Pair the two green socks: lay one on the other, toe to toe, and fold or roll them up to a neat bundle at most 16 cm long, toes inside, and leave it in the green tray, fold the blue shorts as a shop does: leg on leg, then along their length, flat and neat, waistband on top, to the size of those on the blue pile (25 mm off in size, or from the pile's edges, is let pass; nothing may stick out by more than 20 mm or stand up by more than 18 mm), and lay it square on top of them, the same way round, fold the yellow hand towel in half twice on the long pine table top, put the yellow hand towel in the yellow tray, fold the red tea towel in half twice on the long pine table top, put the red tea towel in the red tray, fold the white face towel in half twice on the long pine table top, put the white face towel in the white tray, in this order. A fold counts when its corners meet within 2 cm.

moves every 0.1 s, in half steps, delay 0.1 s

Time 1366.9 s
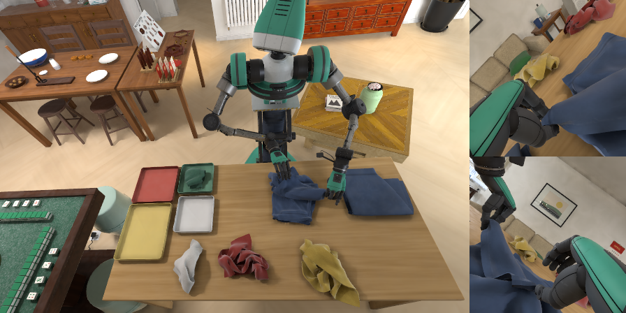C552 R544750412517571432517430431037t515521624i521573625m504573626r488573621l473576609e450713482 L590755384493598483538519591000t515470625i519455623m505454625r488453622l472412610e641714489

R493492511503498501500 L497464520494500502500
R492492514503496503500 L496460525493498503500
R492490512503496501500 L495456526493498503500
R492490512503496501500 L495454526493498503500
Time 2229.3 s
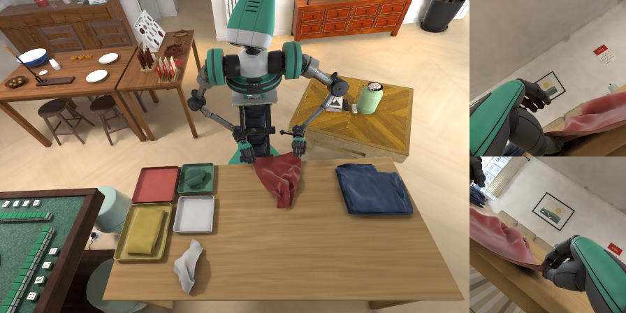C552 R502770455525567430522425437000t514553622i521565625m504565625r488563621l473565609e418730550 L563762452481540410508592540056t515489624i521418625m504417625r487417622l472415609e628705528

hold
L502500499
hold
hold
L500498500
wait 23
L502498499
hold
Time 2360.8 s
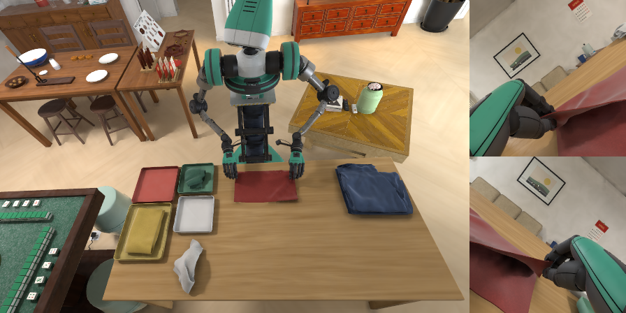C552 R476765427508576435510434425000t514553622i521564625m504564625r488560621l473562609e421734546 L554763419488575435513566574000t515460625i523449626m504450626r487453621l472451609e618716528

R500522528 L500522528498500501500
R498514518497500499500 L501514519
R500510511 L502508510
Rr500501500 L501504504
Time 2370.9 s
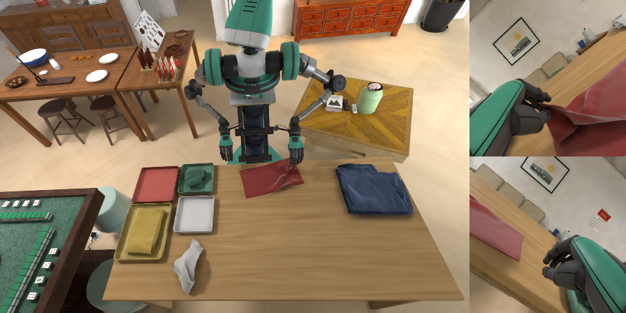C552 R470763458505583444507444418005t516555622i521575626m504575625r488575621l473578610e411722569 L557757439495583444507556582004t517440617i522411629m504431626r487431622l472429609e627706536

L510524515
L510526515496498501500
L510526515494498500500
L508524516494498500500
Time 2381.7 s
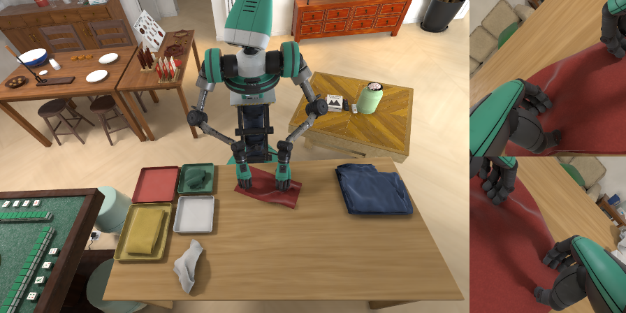C552 R493771420500600500516500401040t515519624i521575626m504575625r488575622l473577610e425722502 L536772414500600500518500598039t515480624i521426625m504425625r488425622l472423609e597721503

R499502509500514500500 L496502489498514501500
R500500504501508502500 L497502493498508501500
R499500503 Lt500499500
R500500500500500500500 Lt500500499
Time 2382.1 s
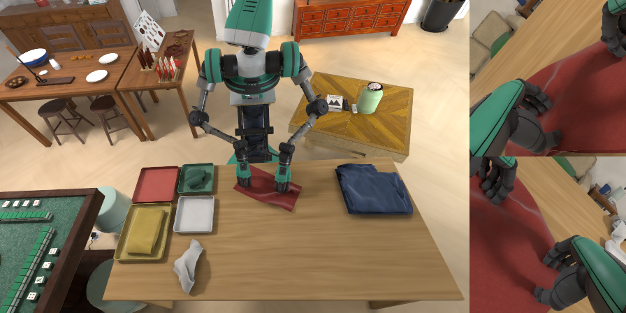C552 R493771422500600500507500400040t515519624i521575626m504575625r488575622l473577610e427723503 L535772412500600500527500596039t515480624i521426625m504425625r488425622l472423609e597719501

Lt500500499
Lt499500500
Lt500500501
hold
R501500502500502500500 L499502498500504500500
R501500502500506500500 L498502494500508500500
R502500506500514500500 L498502488500512500500
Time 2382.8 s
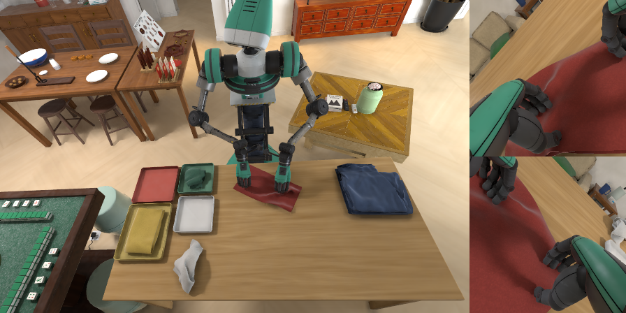C552 R493771422500600500507500400040t515519624i521575626m504575625r488575622l473577610e427723503 L535772412500600499528501596040t515481625i521426625m504425625r488425622l472423609e597719500

R502502510500520500500 L495504481500518500500
R503502514500524500500 L492504478500524500500
R504502516500528500500 L487504477500528500500
R507502519500530500500e522510502 L485504476498532501500t500498499
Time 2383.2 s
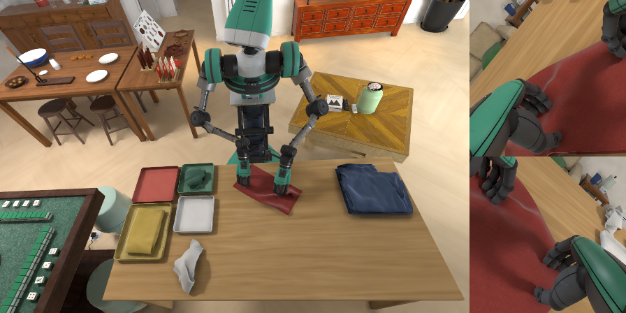C552 R494771424500600500494500400040t515520624i521575626m504575625r488575622l473577610e429725504 L534772408500600500540500592042t515482625i521426625m504425625r488425622l472423609e596717497

R508502521501532502500e523510500 L485504478499532503500
R510502520501532502500 L486504480499532503500t500497499
R512502521500530500500 L484502480500532500500
R514502520502530499500 L482504485500532500500i501499500
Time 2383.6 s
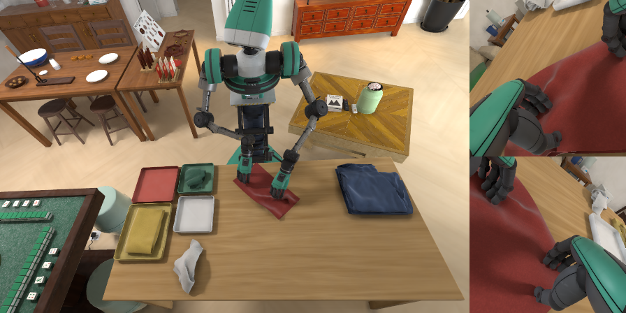C552 R495772428500600499471499404040t515520624i521575626m504575625r488575622l473577610e434728505 L531772404499600500560500580041t515481624i521426625m504425625r488425622l472423609e592714492

R515500522503532501500 L481504490500532500500
R514502525501532502500i500499499 L482504496500530500500
R517502528500530500500 L480504499500530500500i500499501m500500501
R517502528500528500500 L479502501500530500500t500498501
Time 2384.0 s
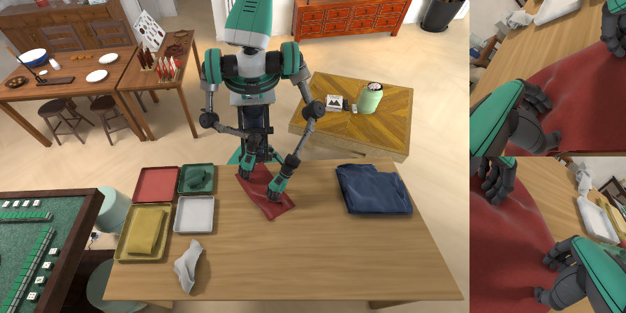C552 R498772433500600500450500414040t515520624i521575625m504575625r488575622l473577610e442731506 L527772401500600500576500565040t515481624i521426625m504426625r488425622l472423609e587712488

R517502528501528502500 L479502501501532502500
R517502528501530502500 L480504503501530502500
R517502528500530500500t500499501i500501501 L479504506500528500500t500499500
R518502525502528499500t500498501 L478504508500528500500i500499500
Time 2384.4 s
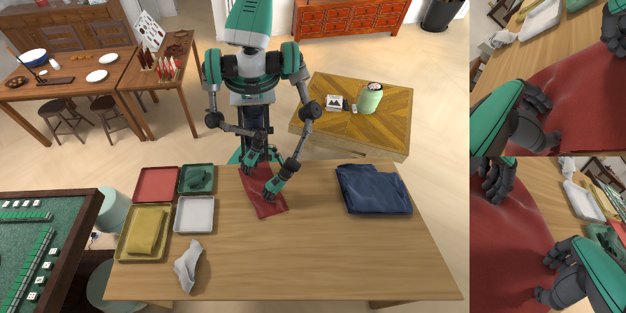C552 R502772439500600500432499427039t515520624i521574625m504575625r488575622l473577610e450732508 L523771401499600500589501546040t515481625i521426626m504426626r488425622l472423609e582710484

R517502523502526499500m499499500 L480504510500528500500
R515502522500522500500 L481504511500524500500m500499500
R513502519501518502500 L483504511502520499500m500499499
R509502514501512502500e515496499 L488504509502514499500t501498499i500499499
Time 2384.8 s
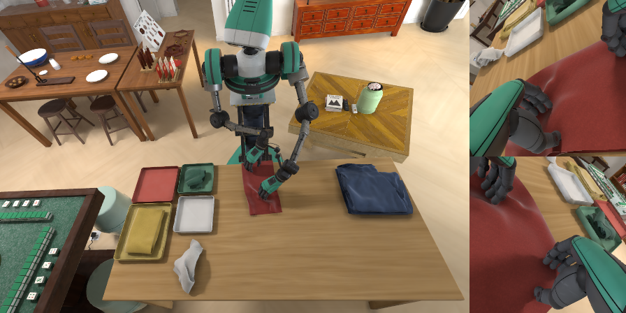C552 R505771444500600500419500441039t515520625i521575626m504574625r488575622l473577610e457733510 L519772403500600499596501528040t514481625i521426626m504426626r488425622l472423609e577709482

R505502507500508500500t499497500m501500500 L492504507500508500500t502498499
hold
Lt502499500
hold
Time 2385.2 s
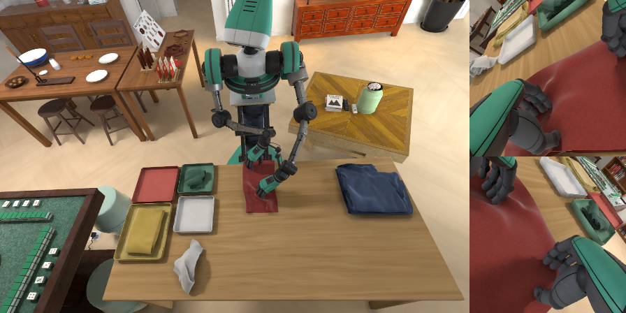C552 R506771446500600500415500447040t515520625i521575626m504574625r488575622l473577610e459733510 L518772404500600499598500522040t515480624i521425625m504425625r488425622l472423609e575708481

Lt501498500r500505500l500504500
Lt501493499i500503500m500501500
R500502500 Lt501491499i500504500m500502500
R501502502t500498499i500499499 L500502504t501493499
R501502504 L500502506m500502500r500501500l500502500
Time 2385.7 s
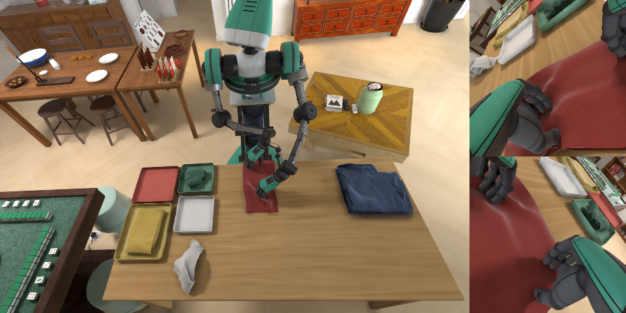C552 R507772446500600500415500447040t515519625i521575626m504574625r488575622l473577610e459733510 L518772404500600500598500522034t515475623i521427625m504426625r488430622l472427609e575708481

R500502506 L501502508t500500501r500502500l500503500
R501502508 L501502508t500502501
R499500509500498500500t500502500r500495500l500497500 L500502511r500502500
Rt500507500i500498500m500499500l500494500 Lm500501500r500502500l500502500
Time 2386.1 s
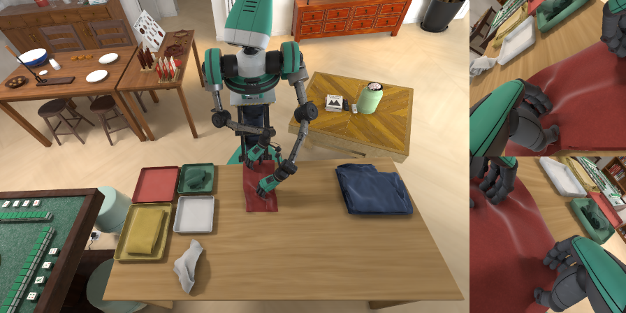C552 R507772447500600500415500447041t515518624i521574625m504574625r488575622l473577610e459733510 L518772405499600499598501522029t515472624i521429625m504428625r488431622l472430609e576709482

Rt501512499i500495500m500497500r500495500 L500502506t500502500
Rt501511499
Rt500506499i500496500m500497500r500497500l500497500
Rt500501500m500497500r500496500l500496500 Lt500502501
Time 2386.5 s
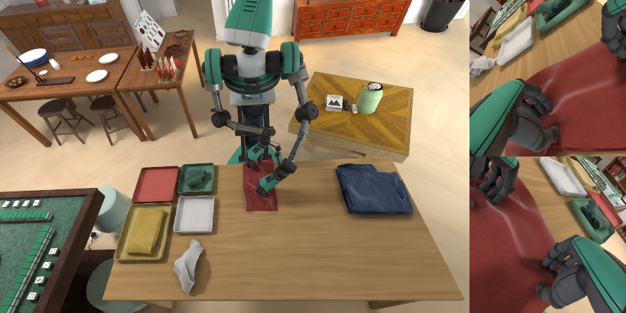C552 R507772448500600500416500446028t516528623i521570625m504572625r488570622l473572610e459734511 L518772407500600500598501522030t515474624i521429625m504428625r488433622l472431609e578710483

R501500502t499498501r500496500l500496500 Li500500501
Rt499497501r500497500l500497500
Rr500498500l500498500
R500496500t500498500m500499500r500498500l500498500 L502500499t500501500m500501501r500501500l501501500
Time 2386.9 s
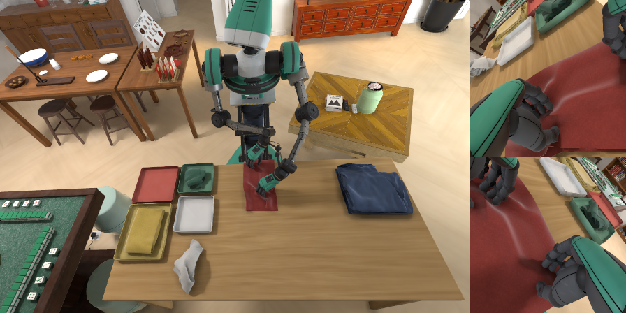C552 R507772448500600500416500446026t516528624i521568625m504569625r488565622l473568610e459734511 L517772407499600500598501522031t515474624i521429625m504429625r488433622l472431609e578710483

R499492498e506504504 L502494499
R499480498t500498500e520508520 L500482500i500501499e511492496
R503468501t500497501i500502501m500502501r500502500l500503500e535512536 L498468501t500502500i500501500r500498500l500498500
R501462502500498500500t500493501i500506501m499506501r500508500l500511500e539508537 L501460502500498500500t500506500i500497500m500496500r500492500l500491500
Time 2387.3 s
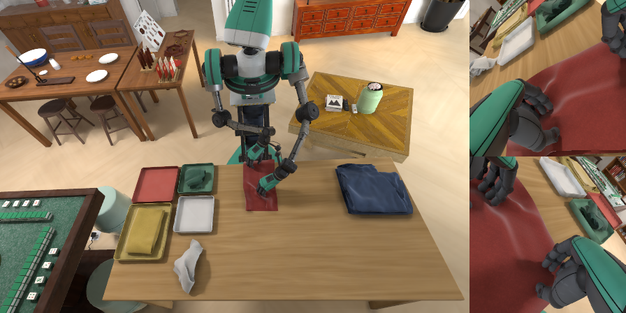C552 R507770448500600500416500446027t515526624i521568625m505568625r488564622l473566610e460735513 L518770407500600500598500522031t515475624i521429626m504429626r488434622l473432609e579709483

R499464503r500508500l500509500e535506532 L501462504r500492500
R496470501499496503500m500504500r500509500l500508499e521504522 L501464504501496502500r500493500
R493476503497492503500i500502500e503504514 L507472506500494504500
R489478506494486507500e484506508 L512476515498492505500
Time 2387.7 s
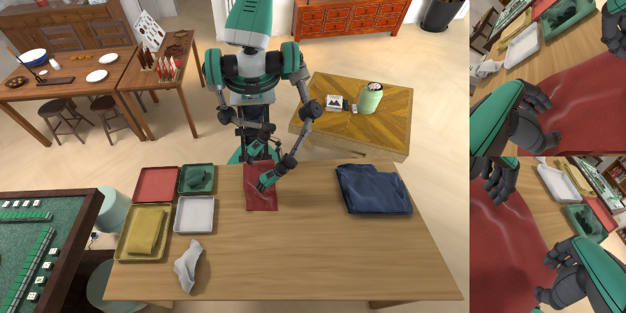C552 R506762448500600500417500444039t515520625i521573626m504574626r488572622l473575610e467736519 L518762407499600500597501523040t514481624i521426626m504426626r488426622l473424609e582707482

R486480509492482507500e467506502 L517476522496488508500
R481482513493478509500e454508502 L521478528497486510500
R476482515491474510500 L525480531496484512500
R475486518489472511500 L523482534494482513500
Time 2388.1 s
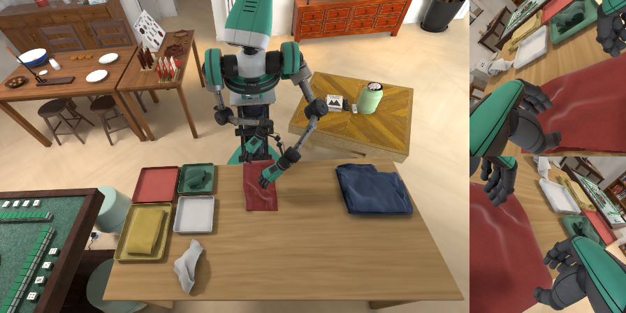C552 R503758450495600495425493434040t515519625i521574626m504574626r488575622l473577609e461737520 L521757411494600497595507531040t514481624i521426626m504425626r488425622l473423609e592709488

R475488518489470511500 L525482538494480513500
R475488518489468511500 L526484541495478515500
R475490520486466509500 L527488543493478515500
R475492520486466509500e436500539 L527490543493480515500
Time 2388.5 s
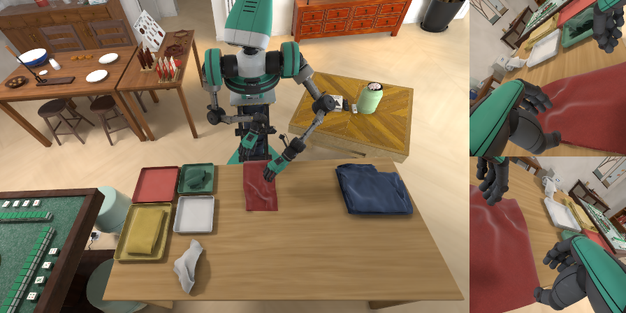C552 R498755453490598485442482420040t515519625i521574626m504574626r488575622l473577609e448739524 L526753419485598491588517544040t514481624i521426626m504425626r488425622l473423609e605711499

R475494518486466509500e437498543 L525492544493480515500
R477496517488470507500e433490533 L520494542493482515500
R483498517487472505500 L517498541492482514500
R487500516486472503500 L513500540492484512500
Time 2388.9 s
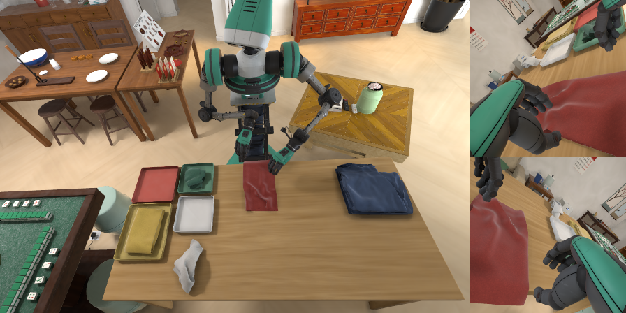C552 R492753457489595473465470411040t515519625i521574626m504574626r488575622l473577609e434738531 L531751428476595482578530555040t514481624i521426626m504425626r488425622l473423609e616711512

R489502515485472501500 L509502541492484512500
R490502514485472499500 L508502544492484512500
R491504516485472499500 L506506549490484512500
R489504517483472500500 L504508552488484513500
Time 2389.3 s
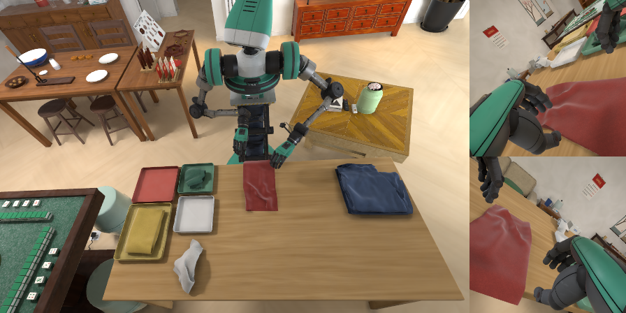C552 R490753459494592461484460410040t515519625i521574626m504574626r488575622l473577609e419733536 L533751436470592473567540562040t514481624i521426626m504425626r488425622l473423609e621710525

R489506517482470498500 L502508557487484511500
R489508517482470496500 L502510557485484512500
R491510516480470497500 L502514557485484512500
R490510514480472497500 L502516557485482510500
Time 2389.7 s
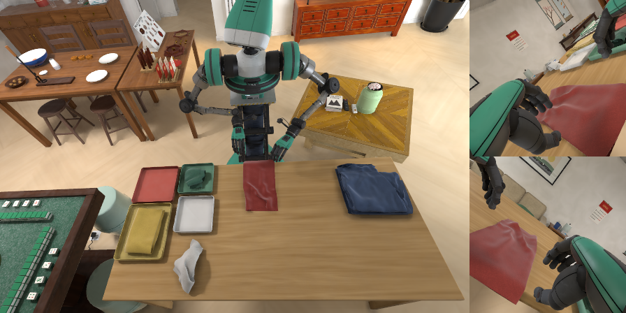C552 R489754463505586449503449414040t515519625i521574626m504574626r488575622l473577609e405723540 L534752447466585460555552565040t514481624i521426626m504425626r488425622l473423609e620714544

R490512512482472496500 L501518555485482510500
R492514512482474496500e464458501 L502520551485484510500
R492514512482476498500 L502520546485486510500
R493514509482480498500 L503520542486488507500
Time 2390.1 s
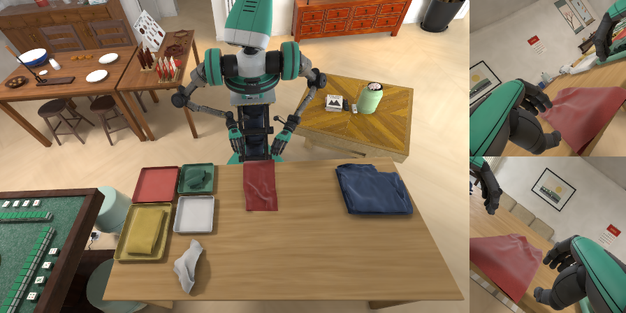C552 R487757465518577439518437425040t515519625i521574626m504574626r488575622l473577609e396714542 L534755459464577447542564564040t515481624i521426626m504425626r488425622l473423609e609719567

R495516508484482497500 L501520536488490507500
R498516505488486496500 L499522526489492506500
R497518503490490495500 L499522515489492506500
R498520501490494495500 L499524509491494505500
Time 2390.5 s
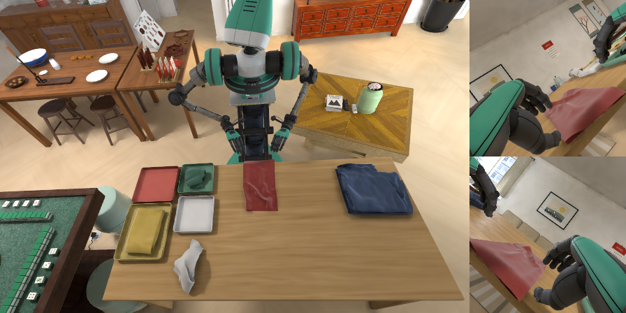C552 R487760467528570434527428436040t515519625i521574626m504574626r488575622l473577609e393710542 L535759466465569437534572560040t515481624i521426626m504425626r488425622l473423609e600719580

R502526499492496496500 L499528503493498505500
R505532496492498496500 L497534497493498505500
R506538493492498496500 L496540495494498502500
R504540492495498498500 L495540493496498501500
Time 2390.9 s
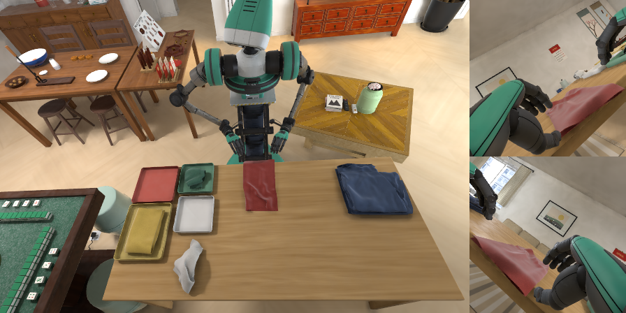C552 R487765467532564430527423441040t515519625i521574626m504574626r488575622l473577609e395713542 L534765466464564432529577557040t514481624i521426626m504425626r488425622l473423609e596721581

R502538493497498499500 L497536493496500501500
R502528495 L497528493
R503518497 L498518494
L499508496
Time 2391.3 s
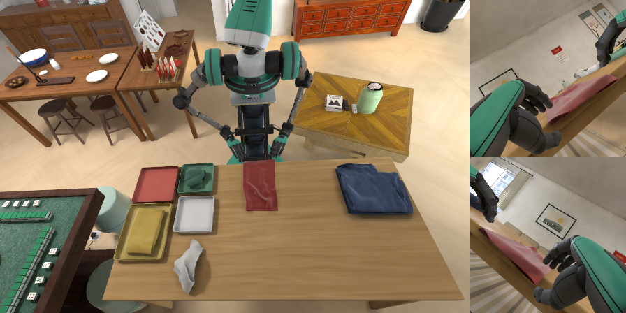C552 R488773465534562429527421444040t515519625i521574626m504574626r488575622l473577609e399717541 L534773465464561430528579555040t515481624i521426626m504425626r488425622l473423609e593725577

R500502500499500498500
hold
hold
R501500497 L501500497
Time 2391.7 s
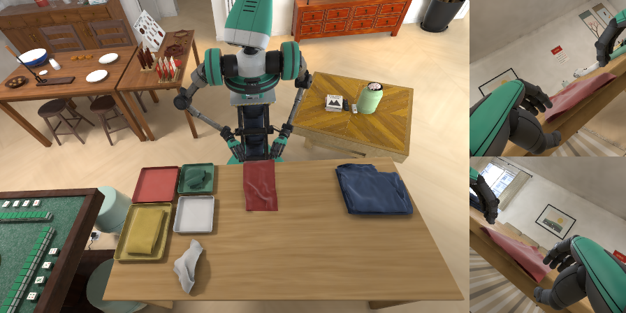C552 R488774465534561429526421444040t515519625i521574626m504574626r488575622l473577609e400718541 L533774465464562430528579555040t515481624i521426626m504425626r488425622l473423609e593725577

R503502497 L500500496
R505506492 L499500492
R508508488 L496500489
R511508485 L494502483
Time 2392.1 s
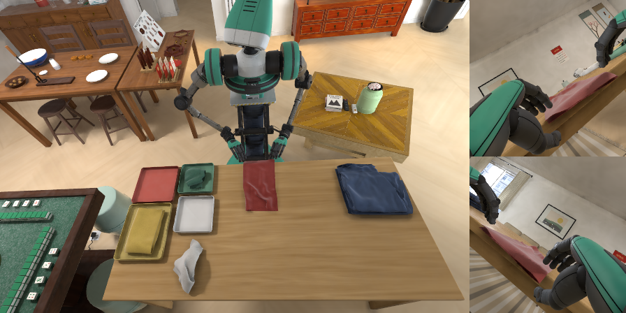C552 R488774464534561429526421444040t515519625i521574626m504574626r488575622l473577609e400718540 L533774464464562430528579555040t515481624i521426626m504425626r488425622l473423609e593726576

R513506482 L495502481
R511504477 L493500477
R510500475 L491500476
R511498472 L490498474
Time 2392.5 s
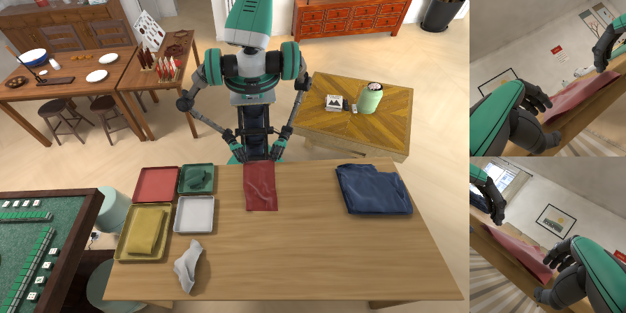C552 R491776460534561429526421444040t515519625i521574626m504574626r488575622l473577609e403721539 L532774460464562430528579555040t515481624i521426626m504425626r488425622l473423609e592728573

R509498473 L493498475
R508498480 L495498481
R504496488 L496498489
R502488495 L499494496
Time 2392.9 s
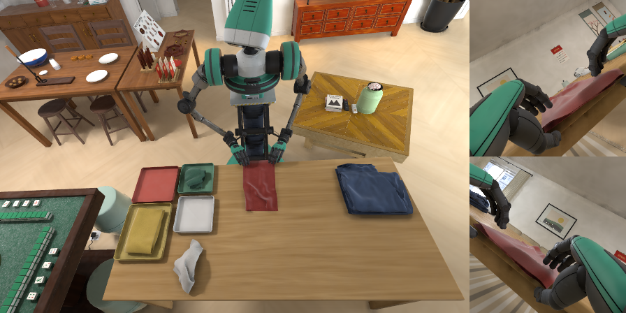C552 R493776455534561429526421444040t515519625i521574626m504574626r488575622l473577609e405723536 L530774454464562430528579555040t515481624i521426626m504425626r488425622l473423609e591730569

R500482500 L500492500
R501484502
R500490500 L500496500
hold
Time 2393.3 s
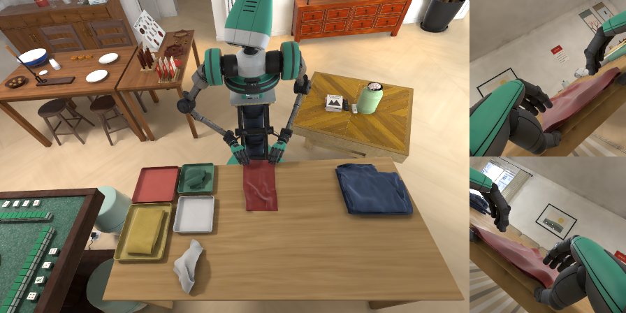C552 R493773454534561429526421444040t515519625i521574626m504574626r488575622l473577609e404722537 L530773454464562430528579555040t515481624i521426626m504425626r488425622l473423609e591731569

R500498500
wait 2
Rt500506500i500494500m500494500r500495500l500494500 Lt500495500i500506500m500506500r500506500l500505500
hold
Rt500506500i500494500m500494500r500495500l500494500 L501500502i500506500m500506500r500506500l500505500
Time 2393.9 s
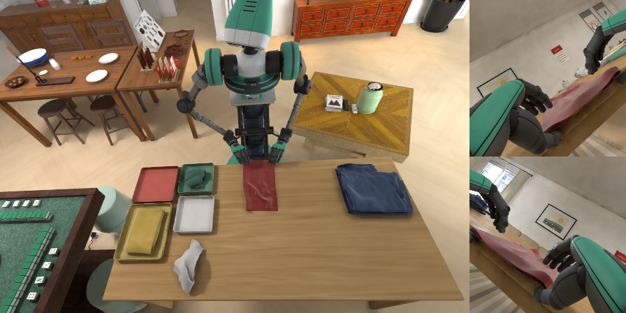C552 R493772454534561429526421444039t515520625i521574626m504573626r488574622l473576609e404722537 L530773454464562430528579555039t515480624i521427626m504426626r488426622l473424609e591730569

Rt500505500i500494500m500494500r500495500l500495500 Lt500496501i500506500m500506500r500506500l500505500
Rt500505500i500494500m500494500r500495500l500495500 Lt500496500i500506500m500506500r500506500l500505500
R500500500t499500500i500494500m500494500r500495500l500495500 Lt500496500i500506500m500506500r500506500l500505500
Ri500494500m500494500r500495500l500495500 Lt500494500i500506500m500506500r500506500l500505500
